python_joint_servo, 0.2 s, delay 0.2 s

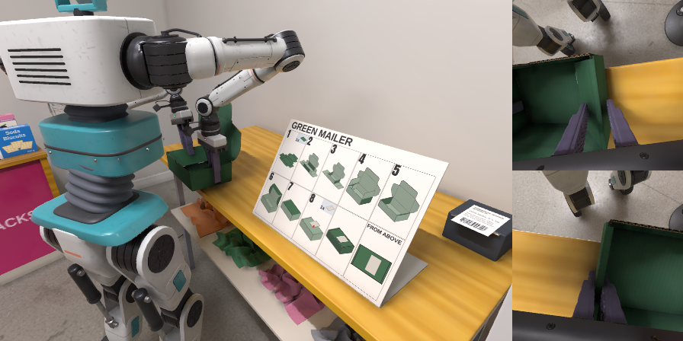R joints 93 35 -127 124 71 -60 125, 320 -149 810, 1 -1 -100, 52 85 0, 9. L joints 50 19 -58 89 65 -97 25, 438 43 841, -13 -22 -97, 50 83 -25, 33. Torso joints 396. Base. Camera -468 -657 1264, 83 37 -42, 39 -92 -3
right.servo_j([1.631, 0.607, -2.216, 2.163, 1.234, -1.050, 2.186])
right.gripper.move(0.009)
left.servo_j([0.878, 0.337, -1.009, 1.546, 1.136, -1.686, 0.441])
left.gripper.move(0.033)
torso.move(0.396)
base.move(0.000, 0.000, 0.000)

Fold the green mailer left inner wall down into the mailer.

right.servo_j([1.633, 0.613, -2.216, 2.158, 1.253, -1.039, 2.147])
right.gripper.move(0.006)
left.servo_j([0.950, 0.169, -1.282, 1.541, 0.800, -1.816, 0.658])
left.gripper.move(0.037)
